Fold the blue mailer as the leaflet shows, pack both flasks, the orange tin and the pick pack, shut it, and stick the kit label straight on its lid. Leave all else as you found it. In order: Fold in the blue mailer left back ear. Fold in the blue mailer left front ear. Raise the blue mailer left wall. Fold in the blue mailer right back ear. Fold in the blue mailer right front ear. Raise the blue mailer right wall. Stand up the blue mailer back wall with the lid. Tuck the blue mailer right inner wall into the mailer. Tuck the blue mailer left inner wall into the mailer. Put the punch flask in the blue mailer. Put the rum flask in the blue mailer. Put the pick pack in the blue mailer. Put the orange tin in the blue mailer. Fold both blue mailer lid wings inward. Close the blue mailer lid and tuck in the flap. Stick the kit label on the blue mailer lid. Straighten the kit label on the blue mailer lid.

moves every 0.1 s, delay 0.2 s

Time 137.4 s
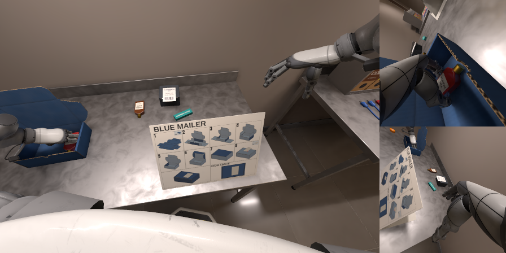C555 R579580344500600500418500557104t509490633i525613635m506613635r489613631e649557264 L350662342492591540402500479068t512491634i525407635m507407636r489455565e351578244

L501495499t500499500i501498500m499498499
L501476499i500500501m499499500
L501456499i500504501m499500500
L504446500i500506500m500502500e490461496
L510447501t499504500i500501500m501500501
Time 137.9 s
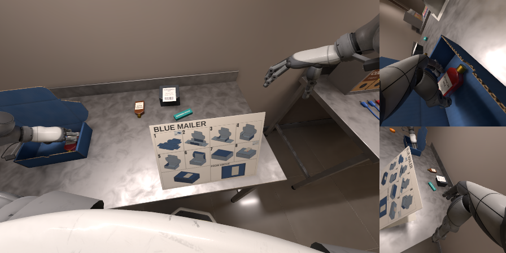C555 R579580344500600500418500557104t509490633i525613635m506613635r489613631e649557263 L350656342491591540402500479072t512491634i526401635m506403635r489456571e350576243

L523458506t499506500i500497500m501498501
L537471511499501500500
L546485514e498479514
L551494514499501500500
L552498514500501500500
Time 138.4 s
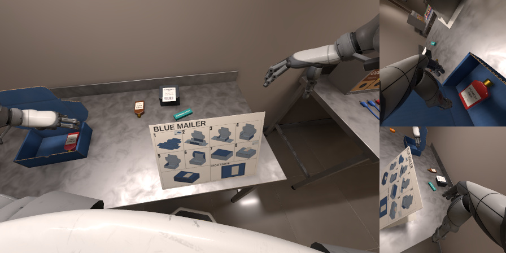C555 R579580344500600500418500557104t509490633i525613635m506613635r489613631e649557264 L361635345491592539402499480078t511496634i526402635m507402636r489456571e347558242

L552499516500501500500
L550499520500501500500
L547499526
L541499533501501500500
L536499539
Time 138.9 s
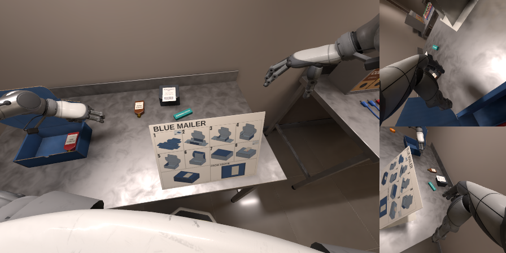C555 R579580344500600500418500557104t509490633i525613635m506613635r489613631e649556264 L387635355490592538402497481078t511496634i526402635m507401636r489456571e347552255

L533499543500501500500
L531499545
L530499545500501500500
L530499545
L530499544500501501500
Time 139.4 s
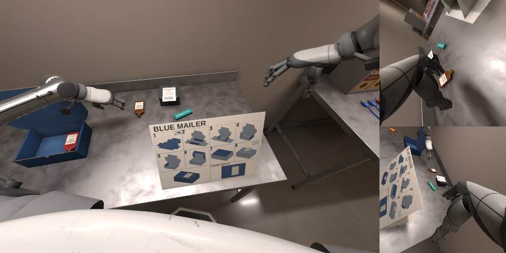C555 R579580344500600500418500557104t509490633i525613635m506613635r489613631e649556263 L405635376490592537402497482078t511496634i526402635m507401636r489456571e353568274

L530499544
L530499544
L528499542501501500500
L518498526
L507498509
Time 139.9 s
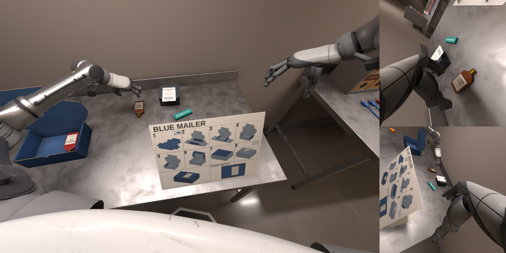C556 R579580344500600500418500557104t509490633i525613635m506613635r489613631e649556263 L420636400490593536401496484078t511496634i526402635m507401636r489456571e368580297

hold
hold
L502520492
L504541486
L504553487
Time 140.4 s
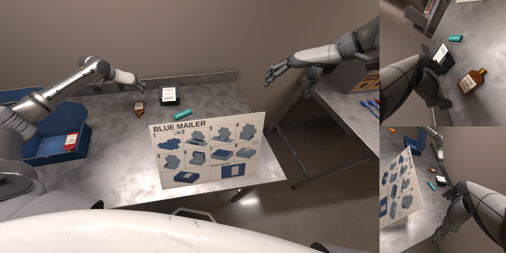C555 R579580344500600500418500557104t509490633i525613635m506613635r489613631e649556263 L423636405490592537401496484078t511496634i526402635m507401636r489456571e373582303

L502550493
L501540496
L500528498500500501500e511510503
L500513499
hold
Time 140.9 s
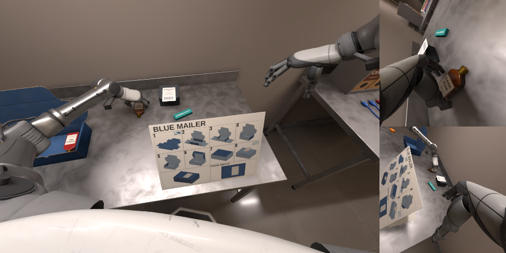C556 R579580344500600500418500557104t509490633i525613635m506613635r489613631e649556263 L424660400491593536401496484078t511496634i526402635m507401636r489456571e377593299

L500501498
Lt500497500i500502500m500501500
Lt501494500i500505500m500505500
Lt501491500i501509500m500508500
Lt502490500i501512500m500511499
